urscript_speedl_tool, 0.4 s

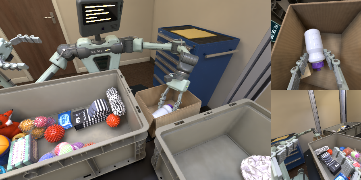R -382 169 443, 100 7 -1, -4 43 -90, 116. L 144 433 395, -33 87 -37, -69 5 72, 54. Camera 490, -1 62 78, 100 1 0

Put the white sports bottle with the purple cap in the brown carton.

speedl(in_tool([0.000, 0.000, 0.000, 0.00, 0.00, 0.00]), a=5) # right
rq_move(0) # right
speedl(in_tool([-0.005, 0.000, 0.028, 0.00, 0.00, 0.00]), a=5) # left
rq_move(158) # left
